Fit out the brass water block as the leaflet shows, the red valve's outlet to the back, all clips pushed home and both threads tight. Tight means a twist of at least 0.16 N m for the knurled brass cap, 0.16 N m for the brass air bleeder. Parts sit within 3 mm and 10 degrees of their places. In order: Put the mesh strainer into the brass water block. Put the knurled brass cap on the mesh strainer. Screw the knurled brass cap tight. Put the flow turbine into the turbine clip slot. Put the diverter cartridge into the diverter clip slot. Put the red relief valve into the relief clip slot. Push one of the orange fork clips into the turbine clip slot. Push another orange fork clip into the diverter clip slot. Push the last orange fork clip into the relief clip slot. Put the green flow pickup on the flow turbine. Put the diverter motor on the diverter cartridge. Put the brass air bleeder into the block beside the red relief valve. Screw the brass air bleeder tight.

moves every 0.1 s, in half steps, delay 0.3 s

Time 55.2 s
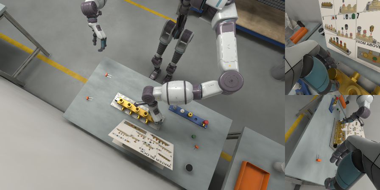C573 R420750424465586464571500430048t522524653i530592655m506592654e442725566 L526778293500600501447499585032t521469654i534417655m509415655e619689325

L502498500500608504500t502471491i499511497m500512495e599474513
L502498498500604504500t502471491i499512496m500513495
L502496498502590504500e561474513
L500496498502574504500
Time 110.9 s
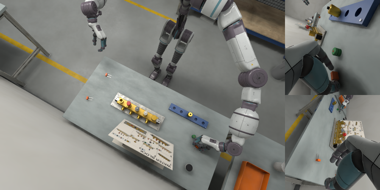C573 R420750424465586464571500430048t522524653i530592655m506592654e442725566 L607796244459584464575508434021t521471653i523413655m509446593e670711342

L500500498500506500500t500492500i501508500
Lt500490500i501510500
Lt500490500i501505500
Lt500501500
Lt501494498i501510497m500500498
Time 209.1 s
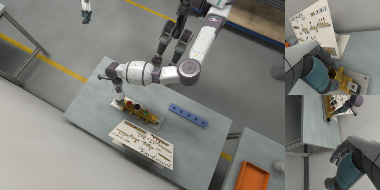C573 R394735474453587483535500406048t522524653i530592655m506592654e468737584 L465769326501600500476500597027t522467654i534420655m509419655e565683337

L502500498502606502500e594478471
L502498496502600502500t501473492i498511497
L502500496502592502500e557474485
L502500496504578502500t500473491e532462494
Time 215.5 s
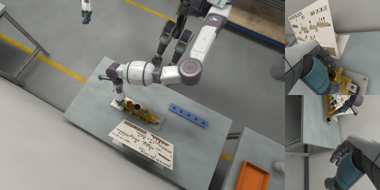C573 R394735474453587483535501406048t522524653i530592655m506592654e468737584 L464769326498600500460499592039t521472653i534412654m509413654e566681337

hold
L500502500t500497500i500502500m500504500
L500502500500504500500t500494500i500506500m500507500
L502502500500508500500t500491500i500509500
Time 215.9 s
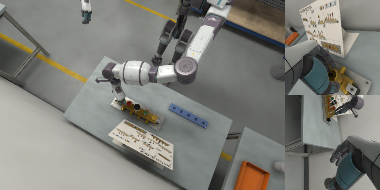C573 R394734474453587483535501406048t522524653i530592655m506592654e468737584 L465769326500600500451500587039t521472653i534412654m509413654e560683340

L502500500500508500500t500491501i500506501m500505500
L502498500500528500500t500503500i500504500m500501500
L500500498500568500500t500497499i500501499m500503499e554470471
L502502498500596500500t501486496i499506498m500508497
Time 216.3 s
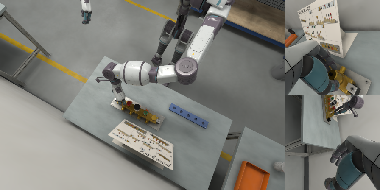C573 R394735474453587483535500406048t522524653i530592655m506592654e468737584 L465769326500600500454500589028t521467653i534419654m509419655e561683339

L504498500502606500500t502474492i498510497m499512495e592464459
L504498500502606502500t502472491i498511497m499512495e598470463
L502498498502606502500t500473491i498512496m499513495e596476469
L502498496502604502500m500513495e587480475
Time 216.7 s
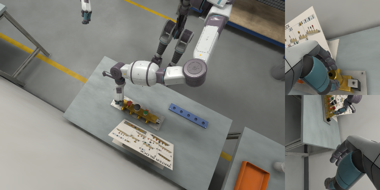C573 R394735474453587483535500406048t522524653i530592655m506592654e468737584 L465769326501600500505500600025t523466653i534421654m509420654e570678334

L502498496502596504500
L502498496504586504500t499473491e545466490
L502498496504570502500
L500498496502554502500e508472500
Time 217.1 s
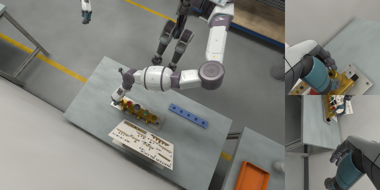C573 R394735474453587483535500406048t522524653i530592655m506592654e468737584 L465769326502600499573499568024t524465653i533422654m509421654e588672328

L502498496502544502500
L500498496502542500500
L500498496502544500500t498474492
L500498496502546500500e520562493
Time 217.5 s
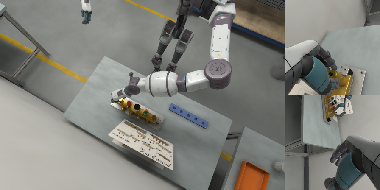C573 R394735474453587483535500406048t522524653i530592655m506592654e468737584 L465769327501600500596499526024t524465653i533421654m509421654e593666327

L500496496502546500500e524592493
L500496496502546502500e518600499
L500498496502546502500e506594506
L498498496500556500500e487598515
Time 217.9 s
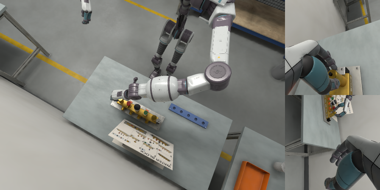C573 R394735474453587483535500406048t522524653i530592655m506592654e468737584 L465769327501600500600499494024t523465653i533421654m509420654e595672327

L498498496500568500500t497474491
L498498496502578500500
L498498496502586500500
L498498496500592498500
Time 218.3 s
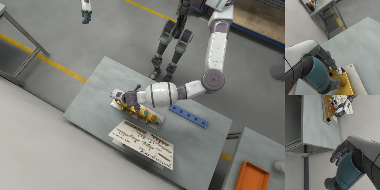C573 R394734474453587483535500406048t522524653i530592655m506592654e468737584 L465769327500600499590499456024t523465653i533421654m509420654e597692328

L496498498500600498500e369492549
L496498498500604498500
L496498498500606498500
L496498500498606498500e357472583
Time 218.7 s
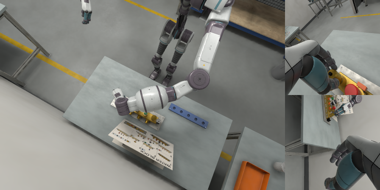C573 R394734474453587483535501406048t522524653i530592655m506592654e467737584 L465769326499600500545500411023t522464653i533421654m509420654e580700334

L496498502496606498500
L498498502496604496500
L498496502498572496500
L498496502498530496500
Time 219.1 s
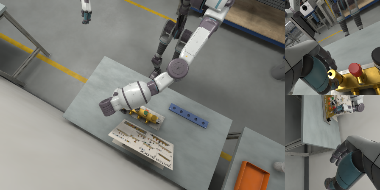C573 R394735474453587483535501406048t522524653i530592655m506592654e467737584 L465769325498600501469500405024t522464653i533421654m509419655e552697347

hold
hold
hold
hold
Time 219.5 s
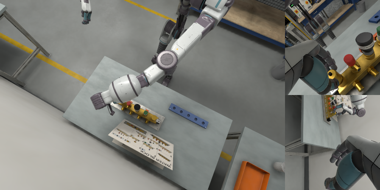C573 R394735474453587483535501406048t522524653i530592655m506592654e468737584 L465769325500600501433501426024t522465653i533421654m509419655e538694358

L498496504498498500500t499484496i499507498m500509497
L500496504500496500500t500497500i500501500m500502500
L500498502500494500500t500501500i500499500m500499500
L498498502500486500500
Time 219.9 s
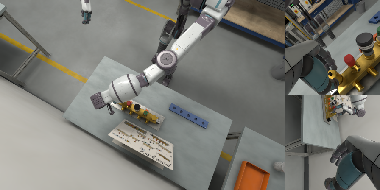C573 R394735474453587483535501406048t522524653i530592655m506592654e468737584 L465769325501600500433501426024t521465653i533421654m509419655e538694358

L498500502500452500500t500500499i500499499m500499499e536502468
L500500500500416500500i500499500m500499500
L502500498500398500500t500503500i499497500m500496500
L504498496502392502500t500504500i499494500m500494500e632520419
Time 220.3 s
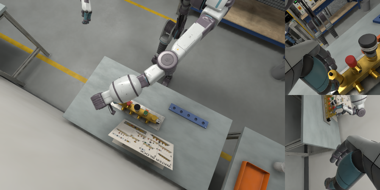C573 R394735474453587483535500406048t522524653i530592655m506592654e468737584 L465769326501600500441500420028t522467653i534419654m509418655e538694358

L504498498502392504500t500504500i500493500
L502494500502394504500t500502500i500496500m500498500e646516432
L502498502502398504500
L500498500502402504500e627498455
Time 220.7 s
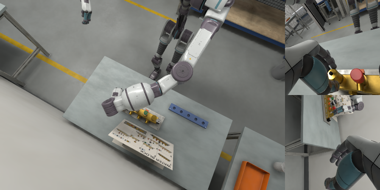C573 R394735474453587483535500406048t522524653i530592655m506592654e468737584 L465769326502600499511498401036t521471653i533415654m509413654e558697343

L500496500502410506500e604474465
L502498500502420506500
L500498502500426506500e561446479
L500502504500436504500e533418482
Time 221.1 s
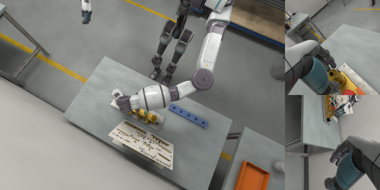C573 R394735474453587483535500406048t522524653i530592655m506592654e468737584 L465769326503600499576497435039t521472653i533412654m509412655e585698332

L500498502500446504500e513406489
L502500500500452502500
L502500500500452502500
L502500500500452502500
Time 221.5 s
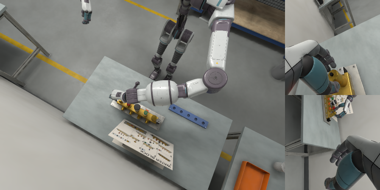C573 R394734474453587483535500406048t522524653i530592655m506592654e468737584 L465769326501600500598499480039t521472653i533412654m509412655e597686327

L500498500500454500500
L500498500498454500500e490482501
L498500502498452500500
L498500500498448500500
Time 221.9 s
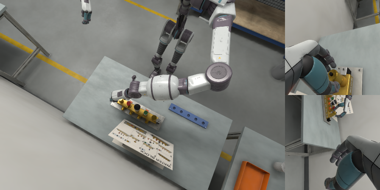C573 R394735474453587483535501406048t522524653i530592655m506592654e468737584 L465769326500600501599500516039t521472653i533412654m509412655e597672327

L498498500498436500500e478514505
L500500500498422500500
L498500500498410498500e441516515
L498502502498402498500
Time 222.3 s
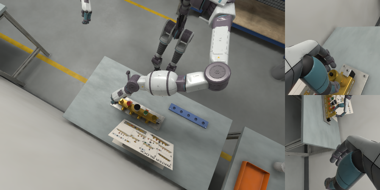C573 R394735474453587483535500406048t522524653i530592655m506592654e468737584 L465769326500600501586499552039t521472653i533412654m509412655e595672327

L496498502498396498500e408518529
L500502502498394496500
L500500502498394496500e398528543
L500502502500394494500
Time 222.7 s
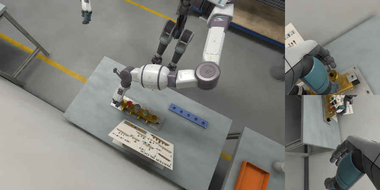C573 R394735474453587483535501406048t522524653i530592655m506592654e468737584 L465769326499600501534499594039t521472653i533412654m509412655e584676329

L500498502498420494500
L500500504498464494500
hold
L504500502500500498500
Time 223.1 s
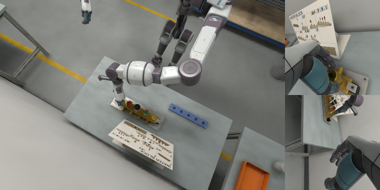C573 R394735474453587483535501406048t522524653i530592655m506592654e468737584 L465769326498600501459499591039t521472653i533412654m509412655e566682337

hold
L500502500
hold
Lt500498501m500502500
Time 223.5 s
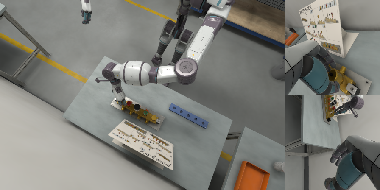C573 R394735474453587483535501406048t522524653i530592655m506592654e468737584 L465769326500600500452500588039t521472653i533412654m509412655e561685340

L500500500500502500500t500495501i501504501m500506500
L500498500500506500500t500491500i501507501m500509500e502490498
L500498500500508500500t500494500i500510500m500505500
L500500500500516500500t500499500i500506500
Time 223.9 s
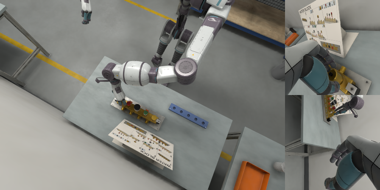C573 R394735474453587483535500406048t522524653i530592655m506592654e468737584 L465769326500600500452500588038t521471653i533412654m509414655e561685340

L500500498500550500500t500498499m500502499
L502500498500584500500t501487497i499505499m500507498e572466462
L502500500502600502500t502477493i498510497m499511496
L504498500502604502500t502470490i498512495m499514494e594470461
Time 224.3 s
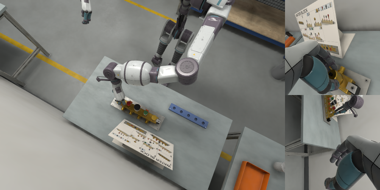C573 R394735474453587483535500406048t522524653i530592655m506592654e468737584 L465769326501600500462500593027t521467654i534420655m509418655e562683339

L502498498502604502500e596472467
L502498496502602502500t501471491i498512496m500514495
L502496496502598504500e579482478
L502498496502592504500t500471491e557468485
